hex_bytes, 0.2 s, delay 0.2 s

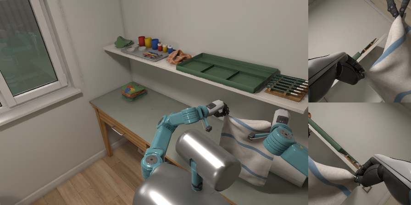R 459 567 682, 38 75 55, 42 -67 61, 0, tips 14 43 124, 22 48 125, 5 49 125. L 296 627 859, 57 74 36, -63 67 -39, 0, tips 15 -46 122, 22 -57 126, 5 -47 121. Base. Camera 1875, -5 52 85, 100 9 0

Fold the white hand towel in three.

800800800800800800FFF800800800800800800800800800800800800800800800FFF800800800800800800800800800800800800
